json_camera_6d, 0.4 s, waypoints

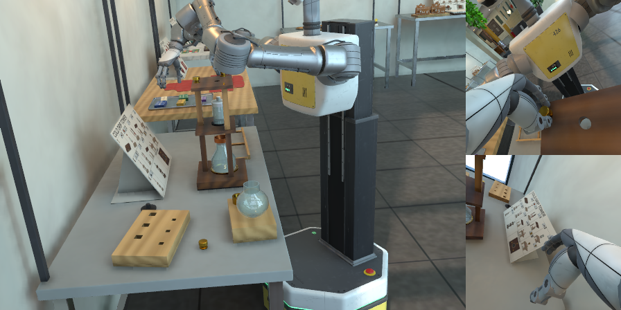R -272 -321 2076, 7 93 35, -64 31 -70, 89, tips 10 -1 133, 26 104 135, 7 104 135, -11 44 71. L -37 -317 1764, 8 93 36, -91 21 -35, 18, tips 16 -32 134, 26 -66 135, 6 -67 135, -11 -46 61. Base. Camera 727, -7 -93 -35
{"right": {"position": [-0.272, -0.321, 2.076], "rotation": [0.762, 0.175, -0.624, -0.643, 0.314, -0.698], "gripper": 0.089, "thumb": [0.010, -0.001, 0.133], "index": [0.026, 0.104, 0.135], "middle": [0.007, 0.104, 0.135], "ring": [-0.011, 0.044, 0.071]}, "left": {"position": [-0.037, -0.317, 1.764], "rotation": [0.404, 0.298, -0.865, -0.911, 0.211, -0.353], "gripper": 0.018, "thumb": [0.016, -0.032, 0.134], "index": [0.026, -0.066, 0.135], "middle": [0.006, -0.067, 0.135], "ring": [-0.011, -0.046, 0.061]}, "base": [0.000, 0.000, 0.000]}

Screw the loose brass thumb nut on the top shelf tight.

{"right": {"position": [-0.272, -0.321, 2.076], "rotation": [0.762, 0.175, -0.624, -0.644, 0.313, -0.698], "gripper": 0.089, "thumb": [0.010, -0.001, 0.133], "index": [0.026, 0.104, 0.135], "middle": [0.007, 0.104, 0.135], "ring": [-0.011, 0.044, 0.071]}, "left": {"position": [-0.038, -0.321, 1.763], "rotation": [0.682, 0.208, -0.701, -0.727, 0.291, -0.622], "gripper": 0.019, "thumb": [0.016, -0.031, 0.134], "index": [0.026, -0.067, 0.135], "middle": [0.006, -0.068, 0.135], "ring": [-0.011, -0.045, 0.061]}, "base": [0.000, -0.001, 0.001]}
